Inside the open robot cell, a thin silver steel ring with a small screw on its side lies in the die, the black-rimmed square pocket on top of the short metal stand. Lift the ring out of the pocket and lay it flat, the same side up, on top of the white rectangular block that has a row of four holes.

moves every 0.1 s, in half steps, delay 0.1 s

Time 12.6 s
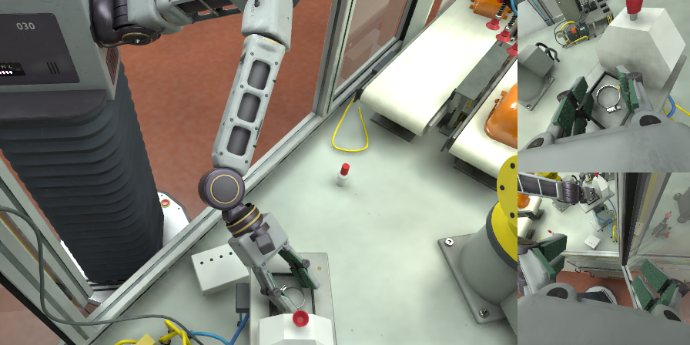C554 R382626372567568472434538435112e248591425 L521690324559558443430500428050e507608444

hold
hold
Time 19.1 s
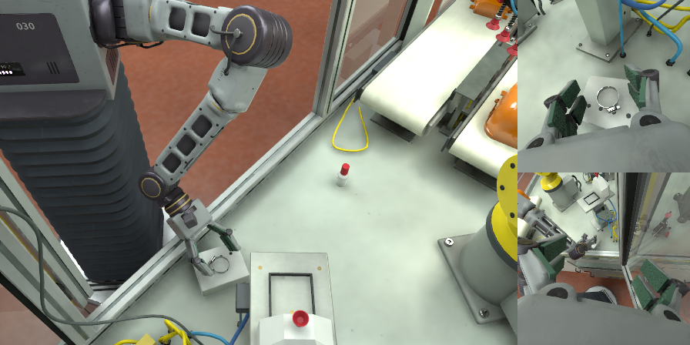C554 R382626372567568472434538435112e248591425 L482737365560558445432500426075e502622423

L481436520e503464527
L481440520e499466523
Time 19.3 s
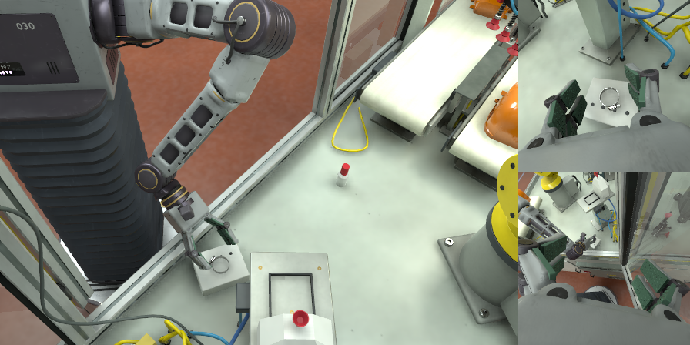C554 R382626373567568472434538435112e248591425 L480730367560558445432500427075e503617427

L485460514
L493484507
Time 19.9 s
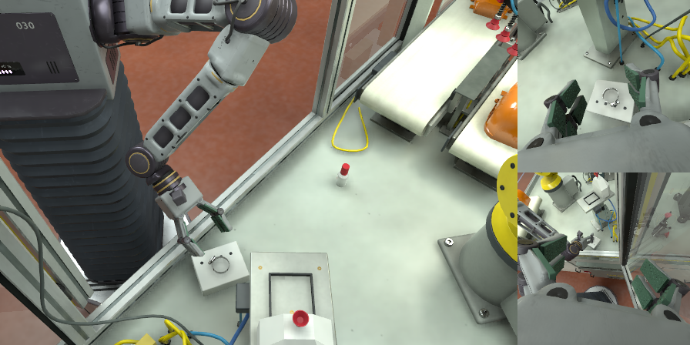C554 R382626372567568472434538435112e248591425 L478724369560558445432500426075e503615429

hold
hold
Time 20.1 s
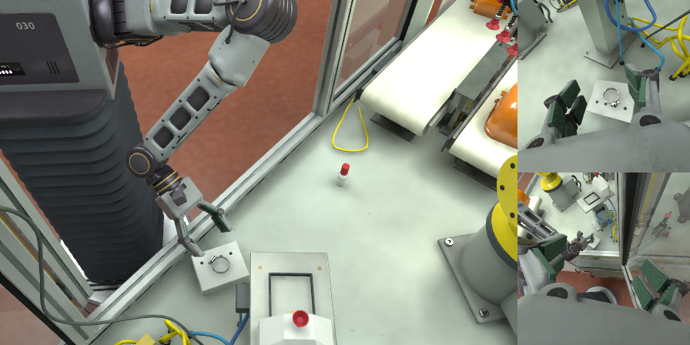C554 R382626372567568472434538435112e248591425 L478724369560558445432500426075e503615429

hold
hold
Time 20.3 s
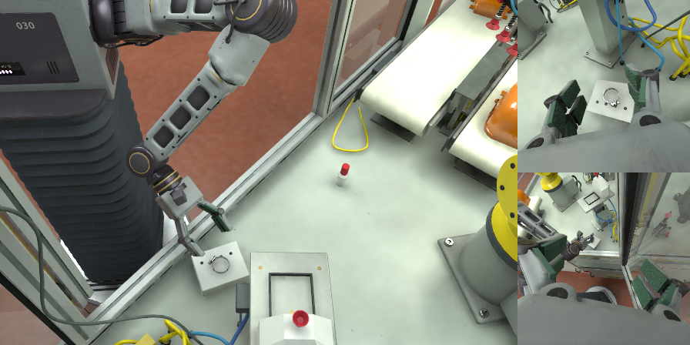C554 R382626373567568472434538435112e248591425 L478724369560558445432500426075e503615429

hold
hold
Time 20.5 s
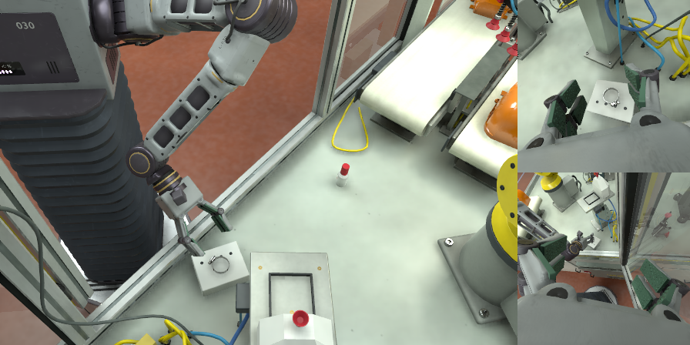C554 R382626373567568472434538435112e248591425 L478724369560558445432500426075e503615429

hold
hold
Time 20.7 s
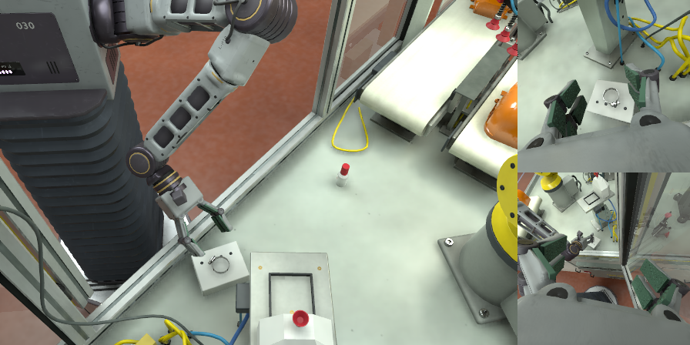C554 R382626372567568472434538435112e248591425 L478724369560558445432500426075e503615429

hold
hold
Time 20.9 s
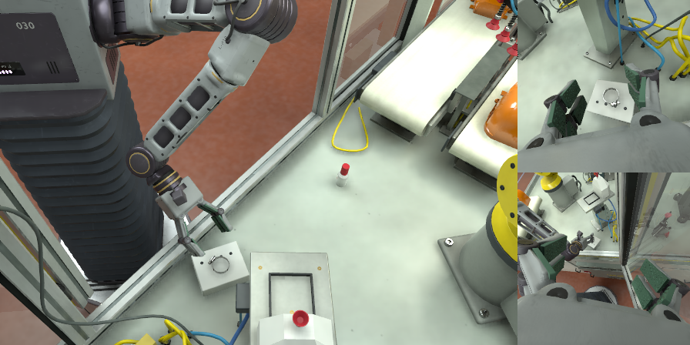C554 R382626373567568472434538435112e248591425 L478724369560558445432500426075e503615429

done
